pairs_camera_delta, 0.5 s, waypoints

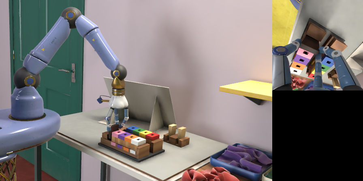R -85 164 1479, -3 98 20, 67 -13 73, 35, tips 0 -56 148, 8 7 147, -6 7 147. Base. Camera 574, 6 -98 -20

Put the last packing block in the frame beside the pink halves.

position x=-1 y=+3 z=+1 rotation rx=+0.0 ry=+0.3 rz=+0.1 grip=-15 thumb thumb_x=+0 thumb_y=+13 thumb_z=+0 index index_x=-3 index_y=-8 index_z=-3 middle middle_x=+3 middle_y=-8 middle_z=-3 | base forward=+0 left=+0 turn_left=+0.0
